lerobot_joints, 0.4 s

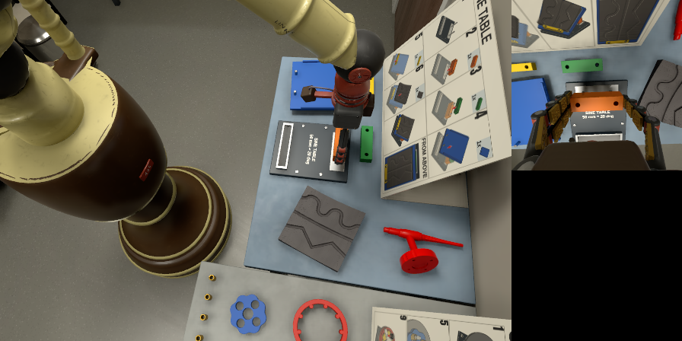R joints -17 37 24 73 0 45 6, 684 201 77, 0 0 -100, 19 -98 0, 95. Torso joints 260. Camera 719 -203 793, -26 34 -91, 93 35 -13
{"j1.pos": -17.0, "j2.pos": 37.5, "j3.pos": 24.0, "j4.pos": 73.0, "j5.pos": 0.1, "j6.pos": 45.1, "j7.pos": 6.2, "grip.pos": 72, "t1.pos": 260.2}

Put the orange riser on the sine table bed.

{"j1.pos": -17.0, "j2.pos": 39.3, "j3.pos": 24.6, "j4.pos": 72.1, "j5.pos": 0.1, "j6.pos": 43.7, "j7.pos": 6.1, "grip.pos": 64, "t1.pos": 260.2}
